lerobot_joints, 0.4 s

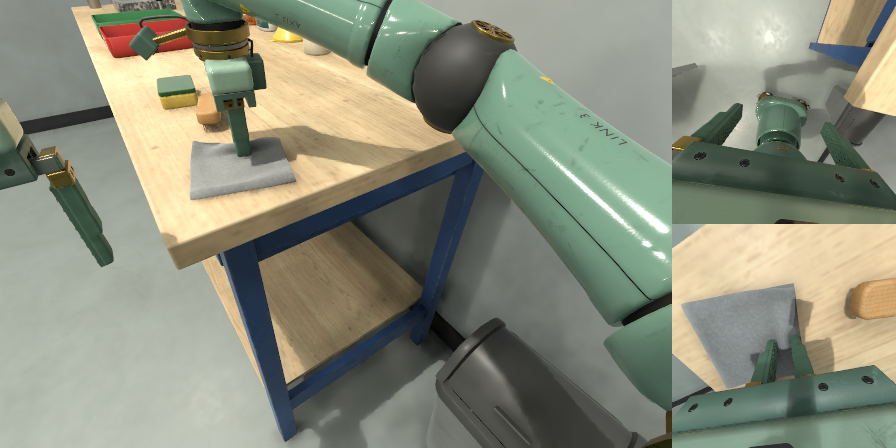R joints 124 20 -80 58 139 -133 10, 696 -177 916, 5 -1 -100, 97 -23 5, 20. L joints 139 21 -94 90 164 -122 112, 525 69 944, -13 0 -99, 0 -100 0, 110. Torso joints 101. Camera 258 -47 1135, 63 -42 -65, -56 -83 0
{"right_j1.pos": 123.8, "right_j2.pos": 20.3, "right_j3.pos": -80.3, "right_j4.pos": 57.7, "right_j5.pos": 138.7, "right_j6.pos": -133.4, "right_j7.pos": 10.5, "right_grip.pos": 18, "left_j1.pos": 139.3, "left_j2.pos": 21.1, "left_j3.pos": -93.7, "left_j4.pos": 90.2, "left_j5.pos": 163.8, "left_j6.pos": -121.7, "left_j7.pos": 112.4, "left_grip.pos": 100, "t1.pos": 100.8}

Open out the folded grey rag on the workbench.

{"right_j1.pos": 123.1, "right_j2.pos": 22.7, "right_j3.pos": -79.9, "right_j4.pos": 64.0, "right_j5.pos": 135.5, "right_j6.pos": -130.8, "right_j7.pos": 12.1, "right_grip.pos": 19, "left_j1.pos": 139.4, "left_j2.pos": 21.0, "left_j3.pos": -93.8, "left_j4.pos": 90.0, "left_j5.pos": 163.9, "left_j6.pos": -121.8, "left_j7.pos": 112.4, "left_grip.pos": 100, "t1.pos": 100.5}
